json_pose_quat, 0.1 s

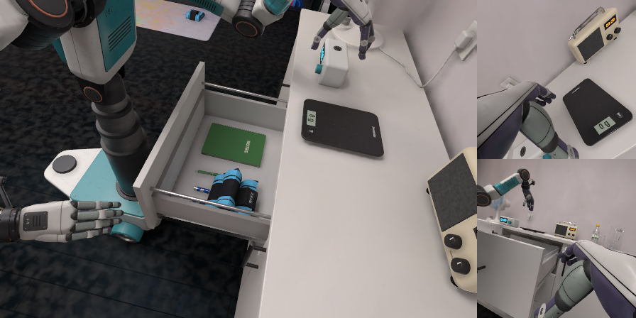R 174 -369 168, 43 56 -71, 85 2 53, 93, tips 15 -9 122, 21 102 119, 4 104 123, -12 104 119, -28 101 99. L 622 56 419, 0 0 -100, -100 0 0, 93, tips 15 10 122, 21 -103 119, 4 -105 123, -13 -106 119, -28 -101 98. Camera 471 -587 738, -4 61 -79, 97 20 11
{"right": {"position": [0.174, -0.369, 0.168], "rotation": [0.011, -0.588, -0.713, -0.382], "gripper": 0.093, "thumb": [0.015, -0.009, 0.122], "index": [0.021, 0.102, 0.119], "middle": [0.004, 0.104, 0.123], "ring": [-0.012, 0.104, 0.119], "little": [-0.028, 0.101, 0.099]}, "left": {"position": [0.622, 0.056, 0.419], "rotation": [0.000, 0.707, -0.707, 0.000], "gripper": 0.093, "thumb": [0.015, 0.010, 0.122], "index": [0.021, -0.103, 0.119], "middle": [0.004, -0.105, 0.123], "ring": [-0.013, -0.106, 0.119], "little": [-0.028, -0.101, 0.098]}}

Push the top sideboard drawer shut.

{"right": {"position": [0.145, -0.337, 0.152], "rotation": [0.010, -0.565, -0.705, -0.427], "thumb": [0.015, -0.010, 0.122], "index": [0.021, 0.103, 0.119], "ring": [-0.012, 0.105, 0.119], "little": [-0.028, 0.101, 0.098]}}
